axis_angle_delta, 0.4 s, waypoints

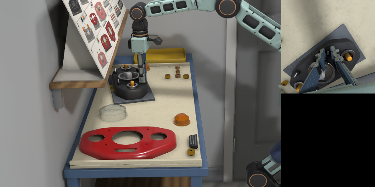R 659 -117 86, 0 0 -100, 17 98 0, 17. Base. Camera 524 1719 809, 7 -91 -40, -100 -6 -5

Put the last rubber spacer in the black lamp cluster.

position: 0.0 0.0 -0.3; rotation: -0.55 -0.83 -0.06 0.1; gripper: 3.1
base: 0.0 0.0 0.0
